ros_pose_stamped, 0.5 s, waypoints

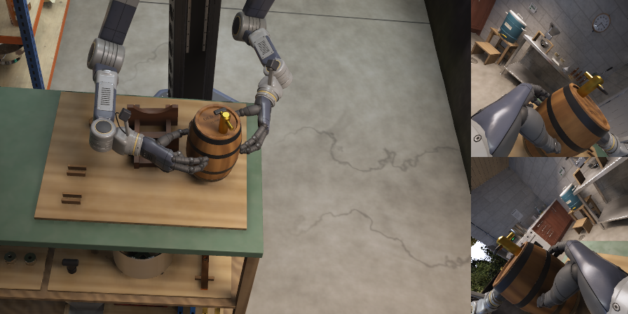R 597 -146 166, -26 96 -14, 97 26 -4, 91, tips 8 -6 123, 23 100 124, 5 101 125, -10 41 62, -21 40 56. L 569 -33 162, 28 -95 -17, -96 -29 4, 93, tips 5 9 122, 20 -100 124, 3 -99 124, -13 -93 121, -27 -89 109. Base. Camera 1606 -399 1543, -56 20 -80, 22 97 9
right_pose: {position: {x: 0.5972, y: -0.1457, z: 0.1658}, orientation: {x: -0.471, y: -0.589, z: -0.388, w: 0.530}}
right_gripper: {position: 0.0913}
right_thumb: {thumb_x: 0.0078, thumb_y: -0.0058, thumb_z: 0.1230}
right_index: {index_x: 0.0229, index_y: 0.1001, index_z: 0.1244}
right_middle: {middle_x: 0.0046, middle_y: 0.1010, middle_z: 0.1247}
right_ring: {ring_x: -0.0097, ring_y: 0.0413, ring_z: 0.0623}
right_little: {little_x: -0.0210, little_y: 0.0401, little_z: 0.0563}
left_pose: {position: {x: 0.5688, y: -0.0334, z: 0.1620}, orientation: {x: 0.621, y: -0.444, z: 0.508, w: 0.398}}
left_gripper: {position: 0.0927}
left_thumb: {thumb_x: 0.0047, thumb_y: 0.0086, thumb_z: 0.1220}
left_index: {index_x: 0.0198, index_y: -0.0995, index_z: 0.1245}
left_middle: {middle_x: 0.0030, middle_y: -0.0986, middle_z: 0.1245}
left_ring: {ring_x: -0.0128, ring_y: -0.0929, ring_z: 0.1213}
left_little: {little_x: -0.0273, little_y: -0.0894, little_z: 0.1091}
base: {forward: 0.0000, left: 0.0000, turn_left: 0.000}

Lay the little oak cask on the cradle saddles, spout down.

right_pose: {position: {x: 0.5784, y: -0.1443, z: 0.2417}, orientation: {x: -0.527, y: -0.510, z: -0.334, w: 0.592}}
right_gripper: {position: 0.0760}
right_thumb: {thumb_x: 0.0155, thumb_y: 0.0071, thumb_z: 0.1255}
right_index: {index_x: 0.0236, index_y: 0.0921, index_z: 0.1261}
right_middle: {middle_x: 0.0058, middle_y: 0.0928, middle_z: 0.1258}
right_ring: {ring_x: -0.0098, ring_y: 0.0413, ring_z: 0.0624}
right_little: {little_x: -0.0206, little_y: 0.0401, little_z: 0.0563}
left_pose: {position: {x: 0.5610, y: -0.0598, z: 0.2460}, orientation: {x: 0.656, y: -0.405, z: 0.422, w: 0.477}}
left_gripper: {position: 0.0774}
left_thumb: {thumb_x: 0.0151, thumb_y: -0.0073, thumb_z: 0.1253}
left_index: {index_x: 0.0210, index_y: -0.0922, index_z: 0.1261}
left_middle: {middle_x: 0.0041, middle_y: -0.0944, middle_z: 0.1253}
left_ring: {ring_x: -0.0125, ring_y: -0.0902, ring_z: 0.1216}
left_little: {little_x: -0.0279, little_y: -0.0916, little_z: 0.1079}
